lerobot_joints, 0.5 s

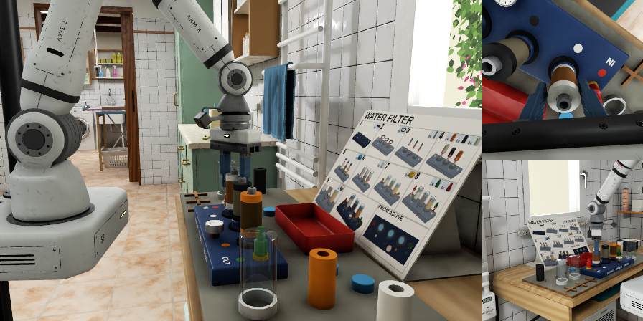R joints -5 13 129 0 38 -40, 443 33 115, 0 0 -100, -71 70 0, 43. Torso joints 455. Base. Camera 421 -761 309, 4 98 -18, 100 -4 0
{"j1.pos": -5.1, "j2.pos": 12.9, "j3.pos": 129.0, "j4.pos": -0.3, "j5.pos": 38.1, "j6.pos": -40.0, "grip.pos": 39, "t1.pos": 455.0, "forward.pos": 0.0, "left.pos": 0.0, "turn_left.pos": 0.0}

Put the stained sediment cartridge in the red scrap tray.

{"j1.pos": -5.0, "j2.pos": 11.7, "j3.pos": 128.5, "j4.pos": -0.3, "j5.pos": 39.8, "j6.pos": -40.1, "grip.pos": 24, "t1.pos": 455.1, "forward.pos": 0.0, "left.pos": 0.0, "turn_left.pos": 0.0}
